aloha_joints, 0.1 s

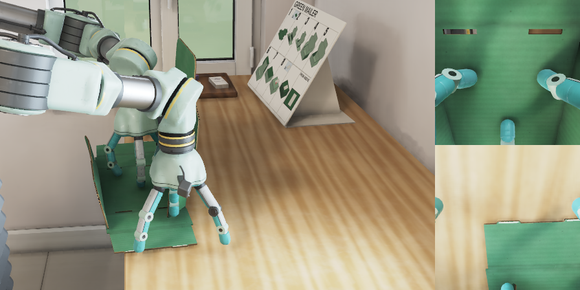R joints 86 38 -104 80 115 -87 -85, 567 -264 807, 1 0 -100, -89 46 0, 142, tips 0 -82 147, 71 41 147, -71 41 147. L joints 71 16 -83 88 -144 110 70, 503 33 797, 0 0 -100, 82 57 0, 74, tips 0 45 146, 39 -23 146, -39 -23 146. Torso joints 332. Base. Camera 495 -1341 1355, 12 93 -34, 99 -13 0
[1.241, 0.277, -1.457, 1.533, -2.507, 1.916, 1.229, 0.52, 0.000, 0.045, 0.146, 0.039, -0.023, 0.146, -0.039, -0.023, 0.146, 1.498, 0.665, -1.813, 1.391, 1.999, -1.511, -1.488, 1.00, 0.000, -0.082, 0.147, 0.071, 0.041, 0.147, -0.071, 0.041, 0.147, 0.332, 0.000, 0.000, 0.000]

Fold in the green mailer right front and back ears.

[1.229, 0.274, -1.465, 1.524, -2.516, 1.907, 1.231, 0.52, 0.000, 0.045, 0.147, 0.039, -0.023, 0.147, -0.039, -0.023, 0.146, 1.498, 0.653, -1.810, 1.389, 2.002, -1.515, -1.495, 1.00, 0.000, -0.082, 0.147, 0.071, 0.041, 0.147, -0.071, 0.041, 0.147, 0.331, 0.000, 0.000, 0.000]
